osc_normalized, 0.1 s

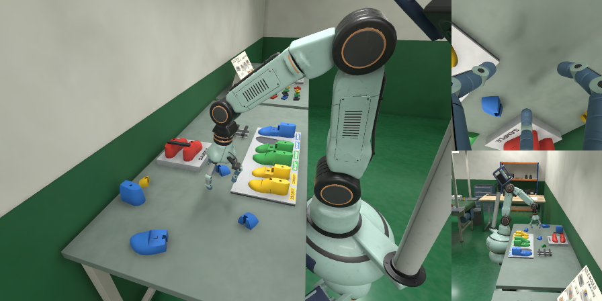R 266 -202 96, 10 -6 -99, 94 -32 12, 89, tips 0 -53 146, 45 26 146, -45 26 146. Base. Camera 425 396 598, -25 -81 -54, -95 30 -1

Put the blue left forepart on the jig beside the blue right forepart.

[0.113, 0.105, -0.002, -0.001, 0.010, 0.023, -0.26, 0.000, 0.000, 0.000, 0.000, 0.000, 0.000, 0.000, 0.000, 0.000, 0.000, 0.000, 0.000]
